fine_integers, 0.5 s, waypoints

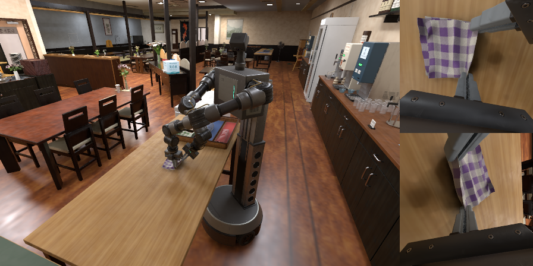R 433 -59 25, 46 -41 -79, 51 -61 61, 3. L 516 11 38, -9 -8 -99, -64 77 0, 3. Base. Camera 841 1081 841, -38 -81 -45, -90 43 0
43288,-5872,2460,23595,8946,3936,318,51587,1086,3832,10261,-28446,686,328,0,0,0

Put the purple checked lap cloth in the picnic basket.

43516,-6226,3809,25590,9522,3351,0,51646,840,5069,10286,-28561,998,551,1,0,-1
